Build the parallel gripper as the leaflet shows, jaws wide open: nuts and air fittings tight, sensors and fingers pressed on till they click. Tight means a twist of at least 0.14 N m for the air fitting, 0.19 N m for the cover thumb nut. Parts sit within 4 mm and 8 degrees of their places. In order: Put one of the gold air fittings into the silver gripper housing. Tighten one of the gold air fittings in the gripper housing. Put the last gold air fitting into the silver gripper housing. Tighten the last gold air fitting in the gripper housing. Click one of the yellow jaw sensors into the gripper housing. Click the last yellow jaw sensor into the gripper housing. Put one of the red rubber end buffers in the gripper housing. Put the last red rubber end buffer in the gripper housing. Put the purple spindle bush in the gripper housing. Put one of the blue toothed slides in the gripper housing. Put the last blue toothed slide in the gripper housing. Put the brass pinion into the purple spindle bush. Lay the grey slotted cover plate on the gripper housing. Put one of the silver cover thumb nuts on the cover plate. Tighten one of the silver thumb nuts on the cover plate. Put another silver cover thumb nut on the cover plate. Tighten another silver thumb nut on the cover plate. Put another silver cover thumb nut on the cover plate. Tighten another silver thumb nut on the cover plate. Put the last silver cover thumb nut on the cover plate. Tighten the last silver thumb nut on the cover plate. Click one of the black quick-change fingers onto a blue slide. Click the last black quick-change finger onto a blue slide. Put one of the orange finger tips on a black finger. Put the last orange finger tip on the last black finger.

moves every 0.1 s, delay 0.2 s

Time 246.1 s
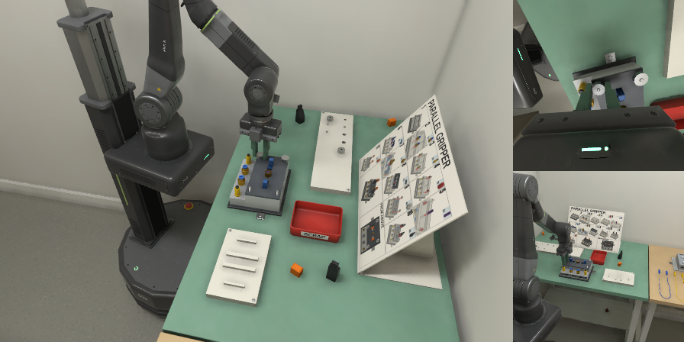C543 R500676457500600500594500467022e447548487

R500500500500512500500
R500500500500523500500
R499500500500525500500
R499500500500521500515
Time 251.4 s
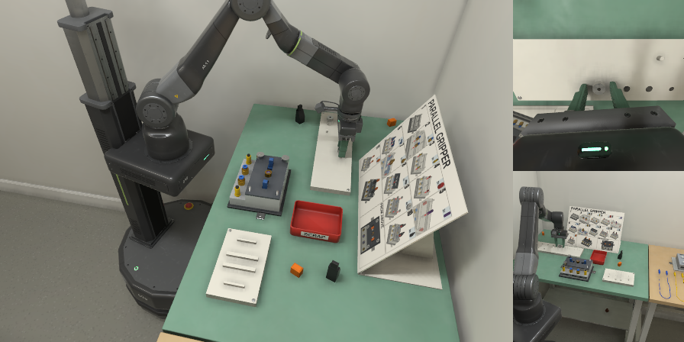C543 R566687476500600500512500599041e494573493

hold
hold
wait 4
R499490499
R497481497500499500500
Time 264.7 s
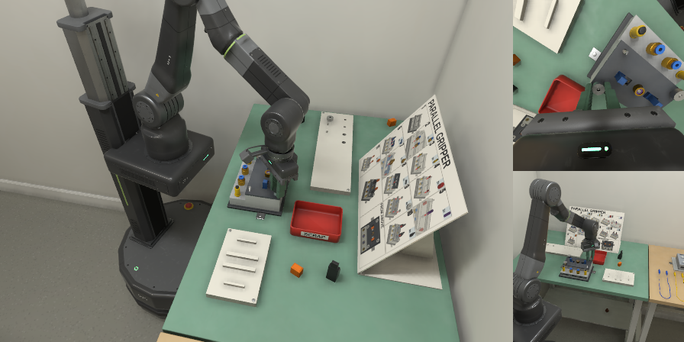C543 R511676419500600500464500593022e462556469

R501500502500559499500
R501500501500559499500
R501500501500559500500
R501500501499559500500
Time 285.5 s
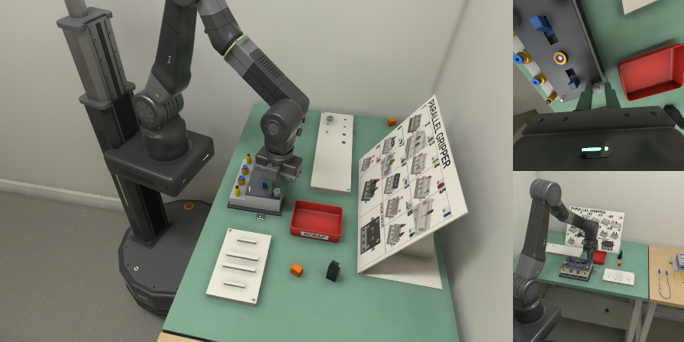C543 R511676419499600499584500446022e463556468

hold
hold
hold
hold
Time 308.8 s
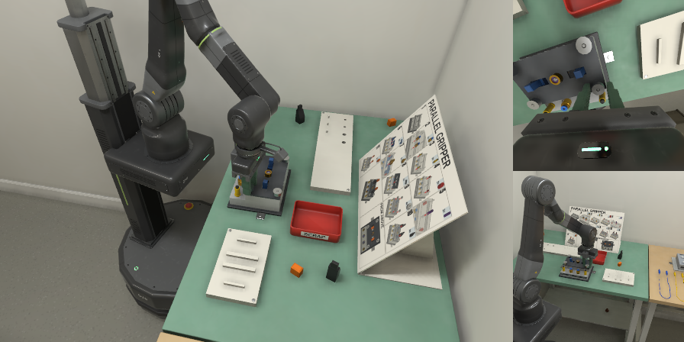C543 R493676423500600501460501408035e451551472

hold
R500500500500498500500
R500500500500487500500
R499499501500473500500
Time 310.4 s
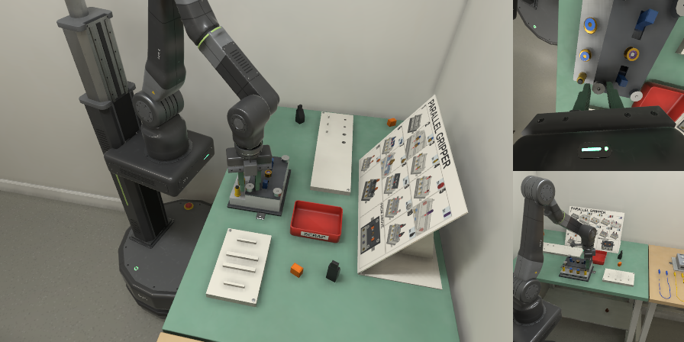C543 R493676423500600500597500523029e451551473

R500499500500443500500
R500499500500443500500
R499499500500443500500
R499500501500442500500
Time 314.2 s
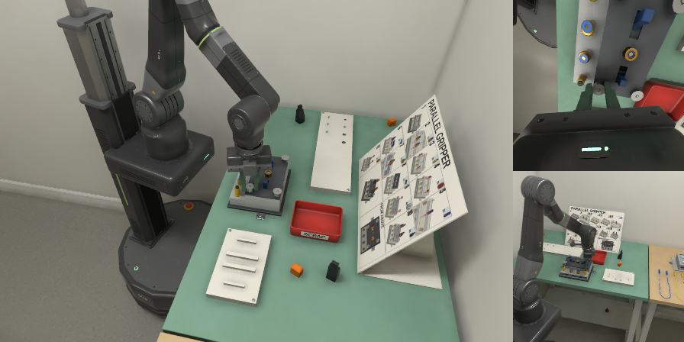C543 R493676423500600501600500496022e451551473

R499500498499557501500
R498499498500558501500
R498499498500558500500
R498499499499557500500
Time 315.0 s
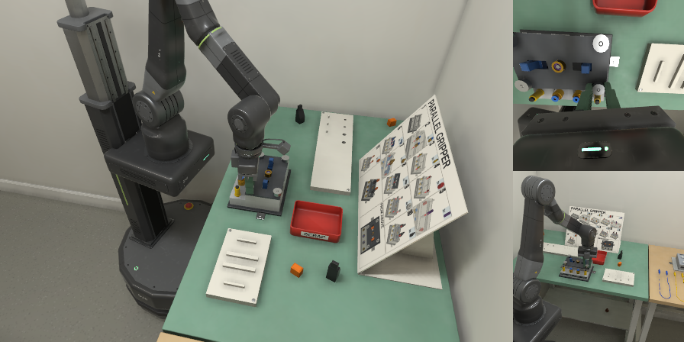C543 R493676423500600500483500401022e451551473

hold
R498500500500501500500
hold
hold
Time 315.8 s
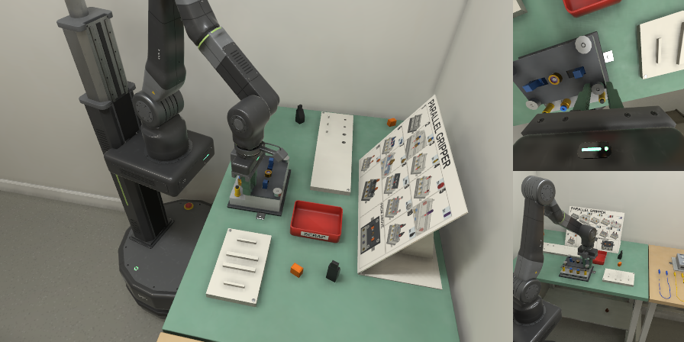C543 R493676423500600500464500407029e451551472

R500500501500448500500
R500499501500444500500
R500499501500443500500
R499499501500443500500
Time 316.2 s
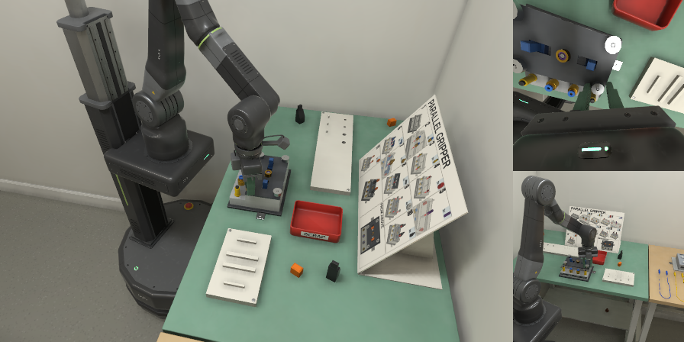C543 R493676423500600500528500404029e451551472

R500500500500442500500
R499500500500442500500
R499499500500443500500
R499499501500443500500
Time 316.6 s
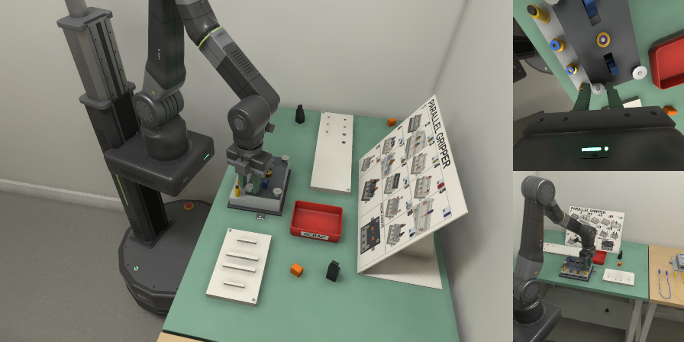C543 R493676423500600500591500459029e451551473

R500499501500443500500
R500500500500442500500
R500500500500442500500
R499499500500443500500
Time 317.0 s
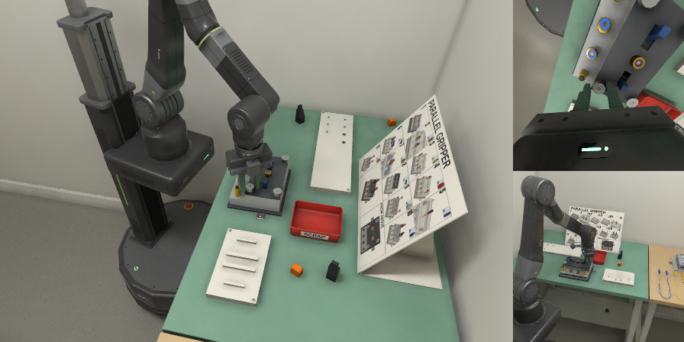C543 R493676423500600500590500543029e451551473

R499499500500443500500
R499500500500443500500
R499500501500442500500
R499499501500442500500
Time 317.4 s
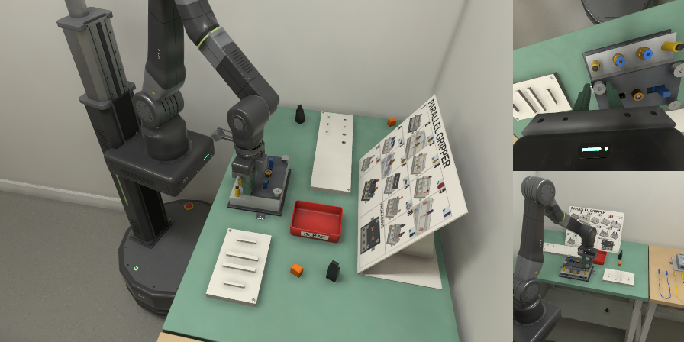C543 R493676423500600500526500597029e451551472

R500499501500443500500
R500500501500443500500
R499500501500442500500
R499500501500442500500
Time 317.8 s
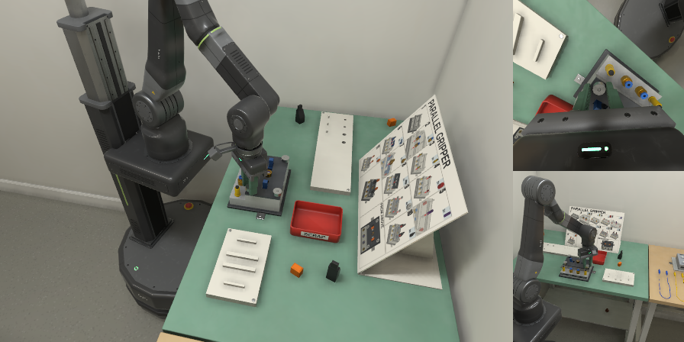C543 R493676423500600500443500582029e451551472

R500499501500445500500
R500499501500454500500
R499499500500465500471
R499499500500481500500
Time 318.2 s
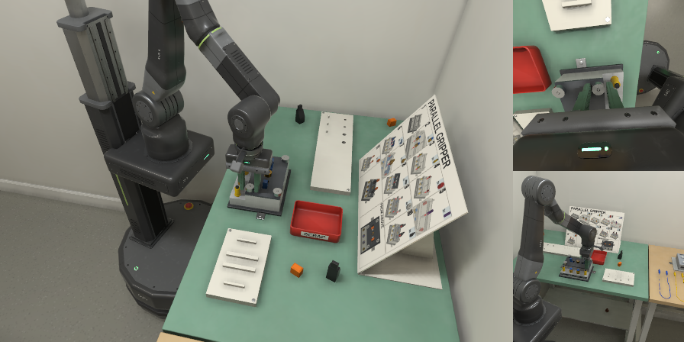C543 R493676423500600501401500513029e451551472

R500500501500494500500
R500500501
hold
hold
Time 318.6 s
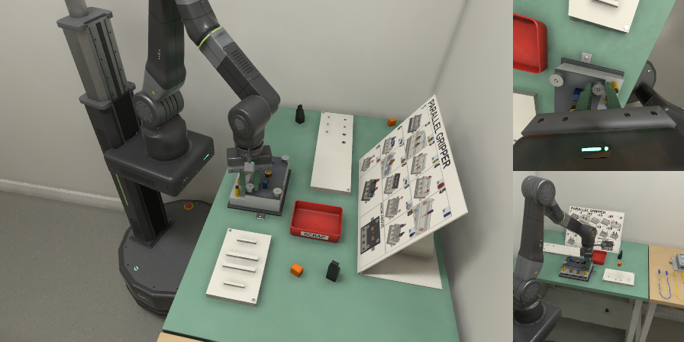C543 R493676423499600500401499489023e451551472

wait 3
R499500501500513500500
R499500501500528500500
R499500501499542500500
R499500501499552500500
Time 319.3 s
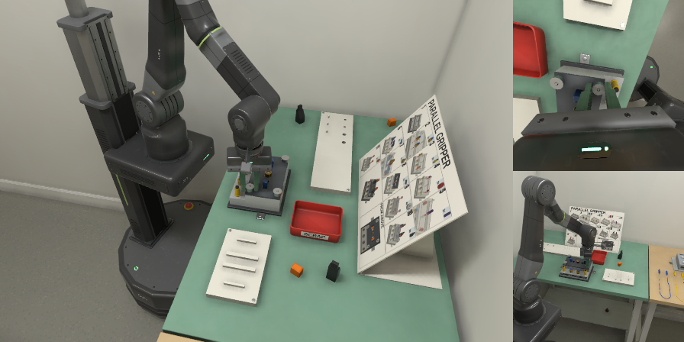C543 R493676423500600500400499503022e451551472

R499500501500556500500
R500500500500557500500
R500500500500557500500
R500500500500558500500
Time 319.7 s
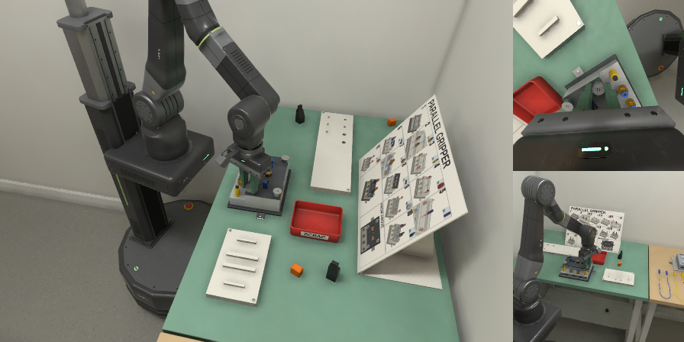C543 R493676423500600500430500572022e451551473

R500500500500558500500
R500500500500557500500
R500500500499557500500
R500500500499557500500
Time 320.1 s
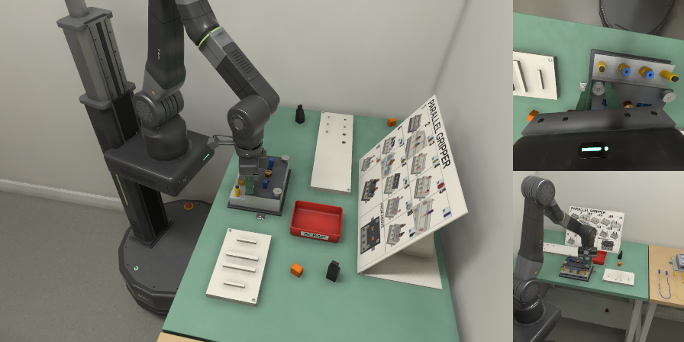C543 R493676423500600500509500600022e451551473

R500500499500557500500
R500500499500558500500
R500500499499558500500
R500500499499557500500
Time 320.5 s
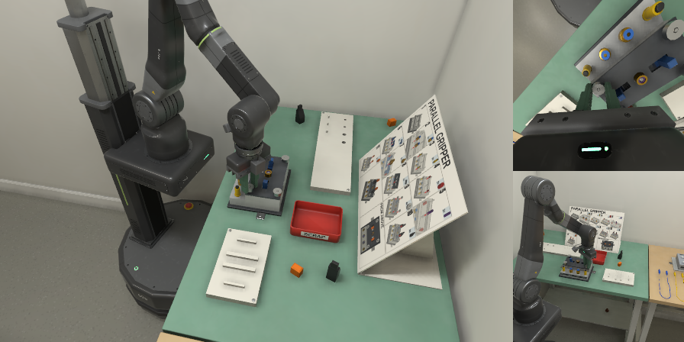C543 R493676423500600501582500558022e451551473

R500500499499557500500
R500500499499557500500
R499500498500557500500
R499500498500558501500
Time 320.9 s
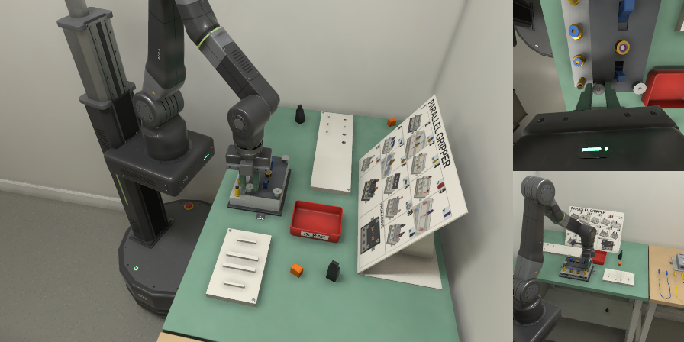C543 R493676423500600500597500475022e451551473

R499500499499558501500
R498500499499557501500
R498500499499557500500
R498500499500556500500
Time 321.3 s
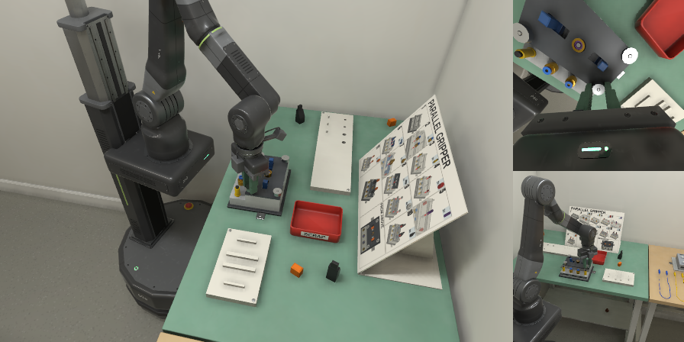C543 R493676423500600500544500410022e451551472

R498500499500547500500
R498500500499534500514
R498499500499519501506
hold
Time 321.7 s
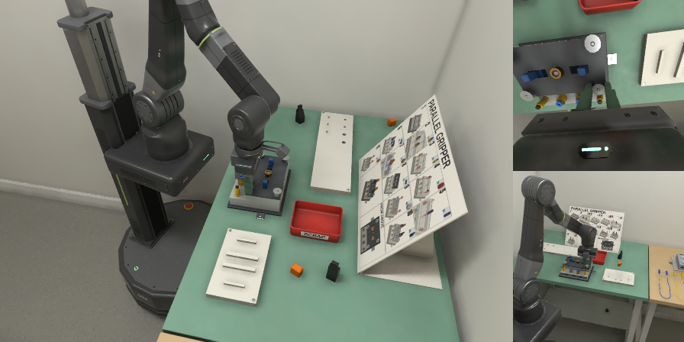C543 R493676423500600500471500404022e451551472

R498499500500501500500
R499500500500497500500
R500500500500486500500
R500500501500473500500
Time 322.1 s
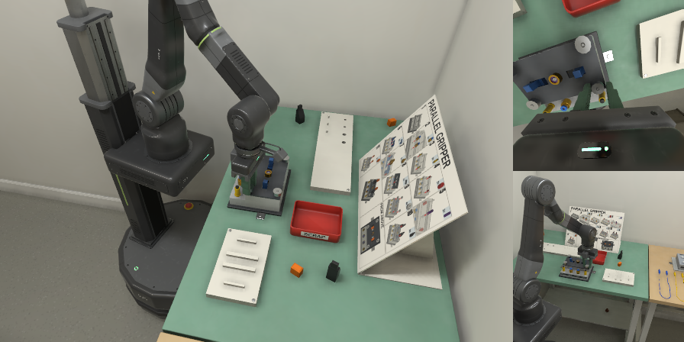C543 R493676423500600500461500408028e451551473

R499499501500459500500
R500499501500448500500
R500500500500444500500
R500500500500443500500
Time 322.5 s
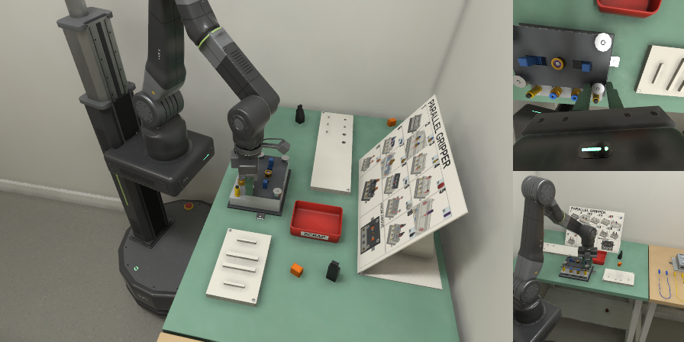C543 R493676423500600500508500400028e451551472

R499499500500442500500
R500499500500442500500
R500500500501443500500
R500500501501443500500
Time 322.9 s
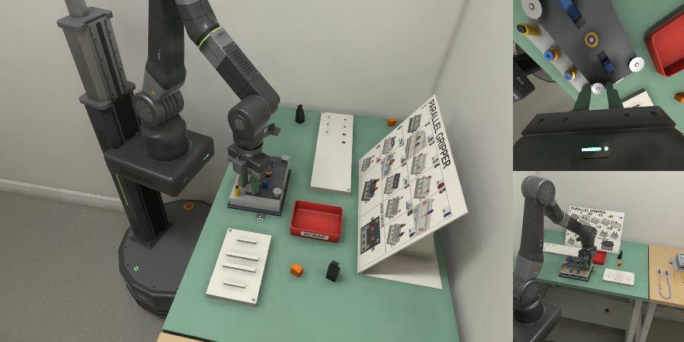C543 R493676423500600500581500441028e451551473

R499500501500442500500
R499499501500442500500
R500499501500443500500
R500500501500443500500
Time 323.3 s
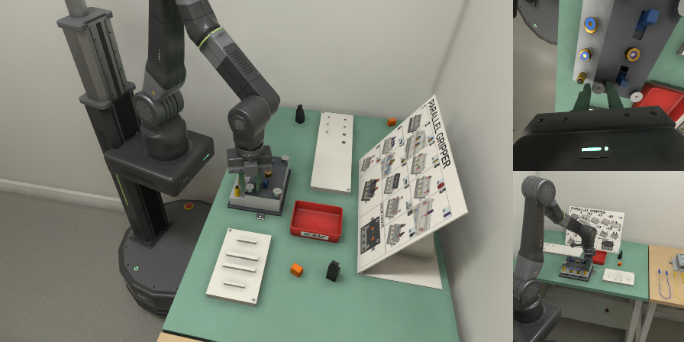C543 R493676423500600500597500524028e451551472

R499500501500443500500
R498500500500442500500
R499500500500442500500
R499499501500443500500
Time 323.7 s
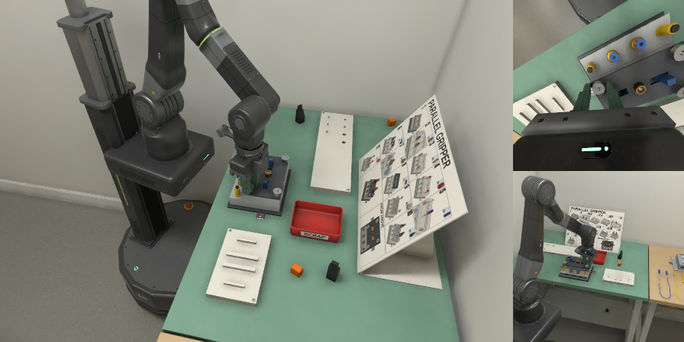C543 R493676423500600500545500589028e451551472

R500499501500443500500
R500499500500443500500
R500500500500442500500
R499500500500442500500
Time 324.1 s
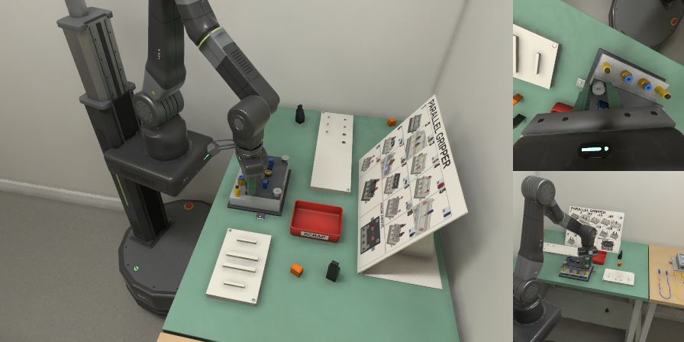C543 R493676423500600500462500592028e451551473

R499500500500443500500
R499499500500445500500
R499499501500453500500
R499499501500465500471
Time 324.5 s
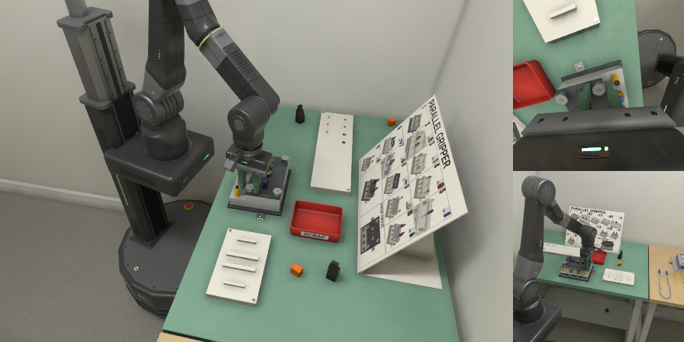C543 R493676423500600500405500531028e451551472

R499500500500481500500
R500500500
hold
R500499501500500500500
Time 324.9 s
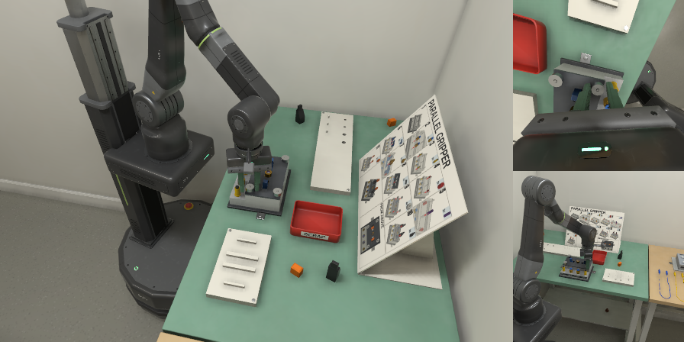C543 R492676423499600500401499488028e451551472

hold
hold
hold
R499499501500513500500
R499499501500528500500
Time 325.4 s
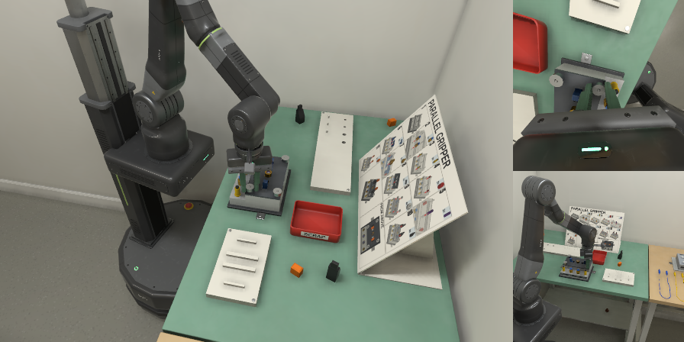C543 R493676423500600500401500488022e451551472

R499499501500542500500
R499499501500552500500
R499499501500557500500
R499499501500558500500
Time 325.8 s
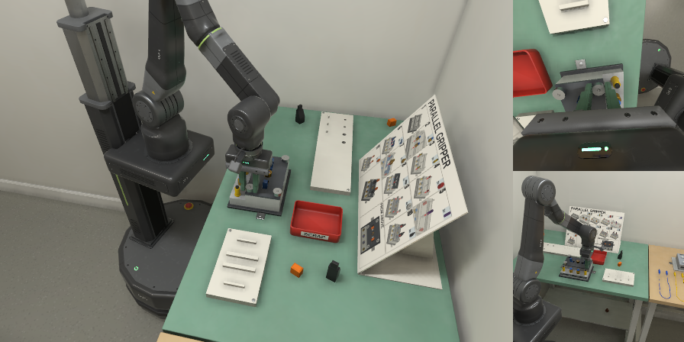C543 R493676423500600500406500535022e451551472

R500499500500557500500
R500499500500557500500
R501499500500558500500
R501499500500558500500
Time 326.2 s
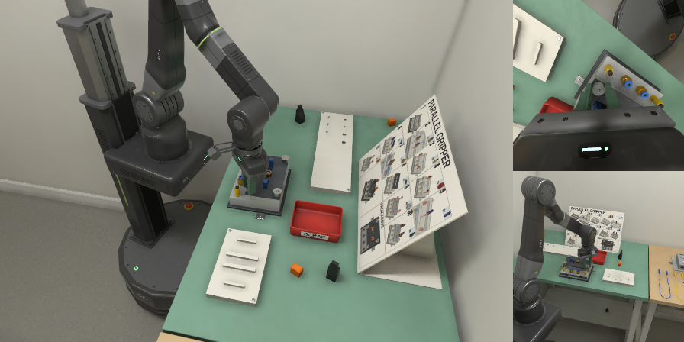C543 R492676423500600500466500594022e451551472

R501499499500557500500
R501499499500557500500
R501499499499558500500
R501499499499558500500
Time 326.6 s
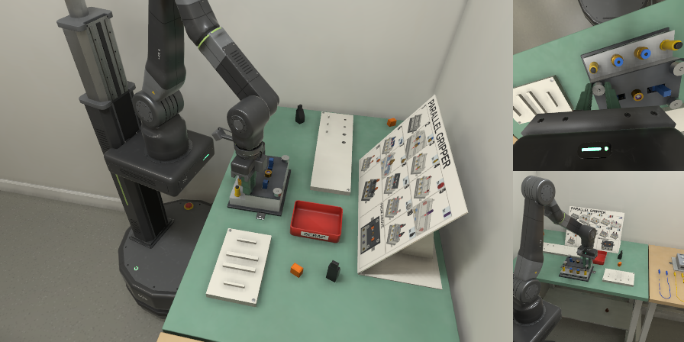C543 R492676423500600500550500587022e451551472

R500499498499557500500
R500499498499557500500
R500498498499558500500
R499498498499558500500
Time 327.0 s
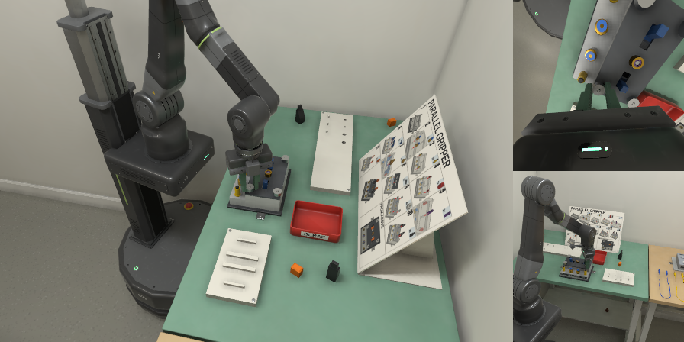C543 R493676424500600500598500519022e451551472

R499499498499557501500
R499499498500557501500
R498498498500558500500
R498498498499555500500
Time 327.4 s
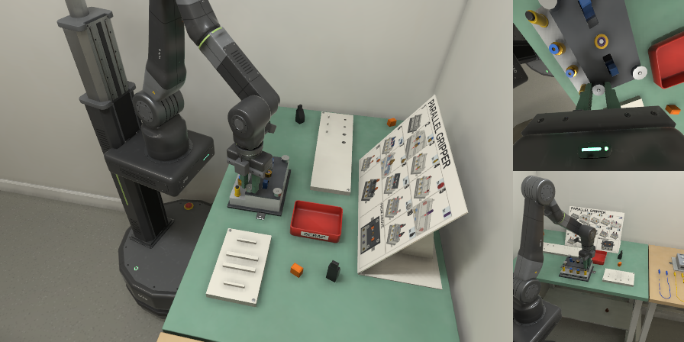C543 R493676423500600500578500438022e451551473

R500500501500482500500
hold
hold
hold
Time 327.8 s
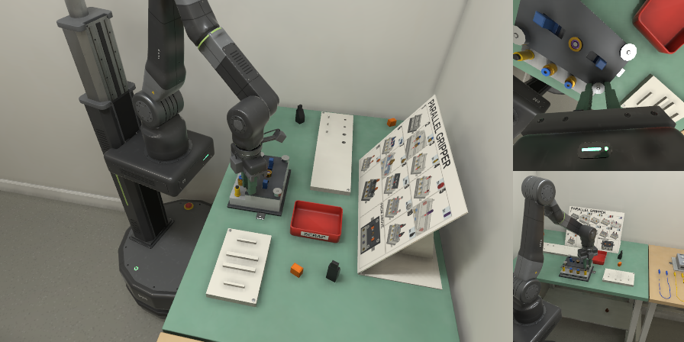C543 R492676423500600500558500419022e451551472

hold
R501500502501512500500
R501500502501524500500
R501500502500524499500
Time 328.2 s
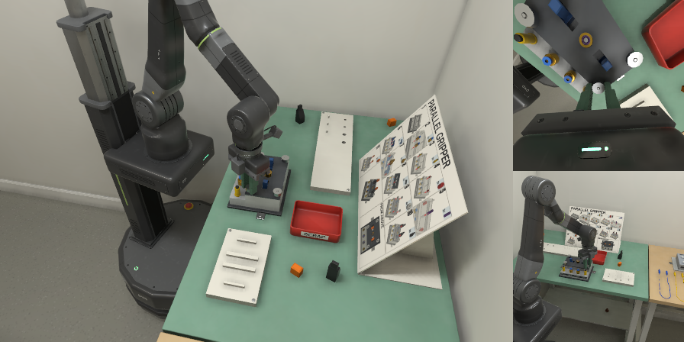C543 R492676423500600500565500424022e451551472

R501500502500519499514
R501500502500512500509
hold
hold
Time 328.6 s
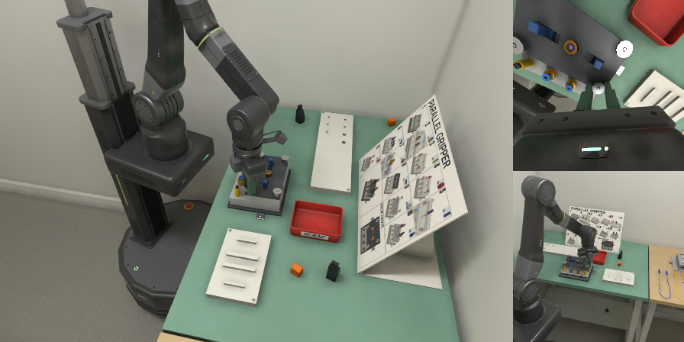C543 R492676423500600500538500407022e451551472

hold
hold
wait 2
R500489501
R503479498500499499511
